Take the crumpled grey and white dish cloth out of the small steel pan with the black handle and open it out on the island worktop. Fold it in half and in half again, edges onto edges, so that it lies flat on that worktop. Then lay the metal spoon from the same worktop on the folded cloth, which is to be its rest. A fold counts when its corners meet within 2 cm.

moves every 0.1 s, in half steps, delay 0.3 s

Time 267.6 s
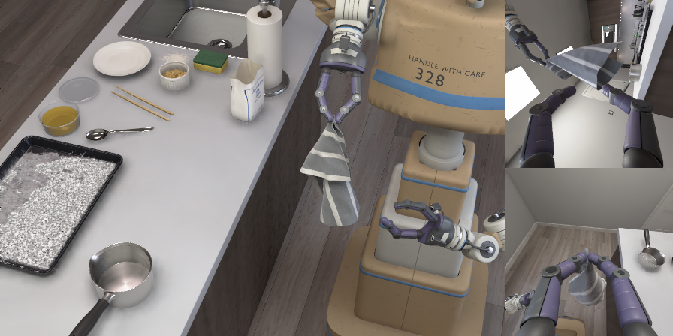C545 R534732517485553416401500517000t500490648i500504648e504692612 L571802512411456507456590504040t500528646i500472647e680802537

R499494503500474500500
R501496502500482500500
R503498501500488500500
hold
hold
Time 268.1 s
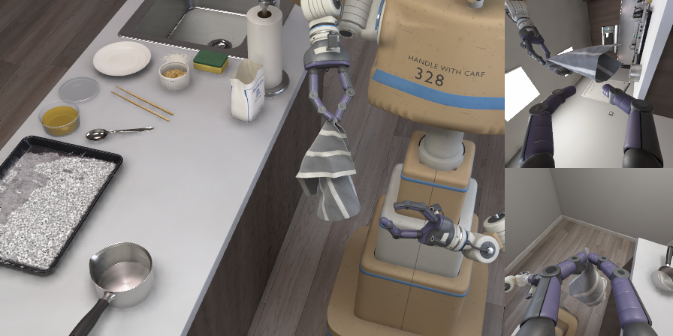C545 R534731517508553416400500491000t500490648i500504648e495702617 L571802512410456507456590504040t500528646i500472647e680802537

R504496503
hold
hold
hold
hold
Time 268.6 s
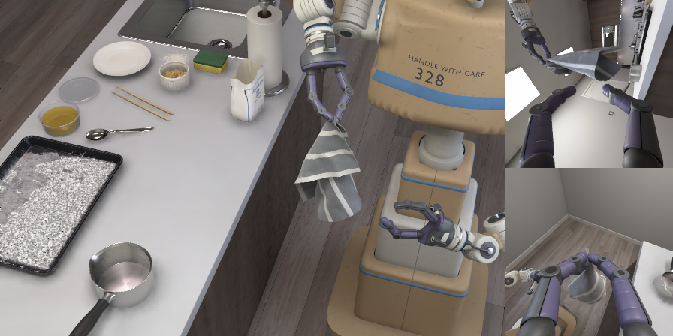C545 R534731517512553416401500485000t500490648i500504648e493704618 L571802512410456507456590503040t500528646i500472647e680802537

R505496502
hold
hold
hold
hold
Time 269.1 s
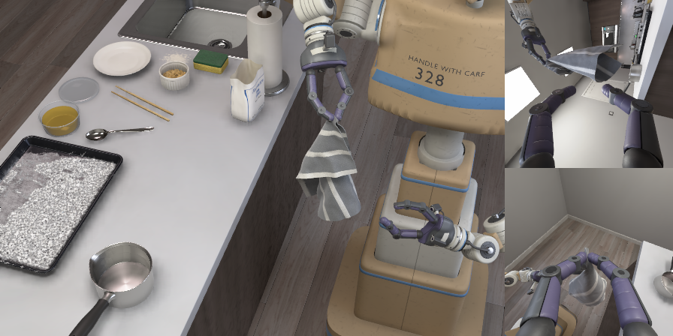C545 R534731517512553416401500485000t500490648i500504648e493704618 L571802513411456507456590503040t500528646i500472647e680802537

hold
hold
hold
hold
hold
